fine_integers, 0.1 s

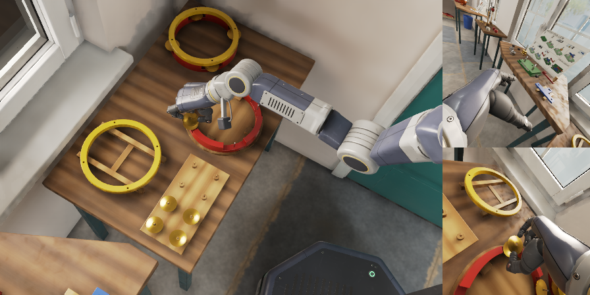R 579 -341 55, 2 0 -100, 99 13 2, 22, tips 17 21 107, 17 72 108, 6 45 65, -10 41 58, -22 41 52. L 385 233 313, 78 -38 -50, -46 -89 -5, 96, tips 15 12 123, 21 -106 124, 4 -106 125, -13 -107 122, -28 -104 102. Base. Camera 425 204 1122, 5 -42 -91, -96 -26 7
57913,-34071,5540,20615,23560,188,2212,1684,2110,10657,1695,7167,10774,634,4478,6489,-970,4143,5782,-2168,4095,5193,38499,23305,31349,24842,-6480,14444,9600,1501,1196,12309,2112,-10564,12424,399,-10618,12530,-1257,-10691,12154,-2817,-10436,10223,0,0,0

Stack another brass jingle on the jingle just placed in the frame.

57983,-34821,4598,20534,23659,183,689,1729,2434,10544,1766,6696,10625,635,4428,6524,-981,4081,5855,-2143,4096,5179,38493,23296,31346,24835,-6474,14456,9600,1501,1195,12310,2112,-10562,12425,399,-10616,12531,-1257,-10692,12153,-2816,-10435,10223,-11,4,1
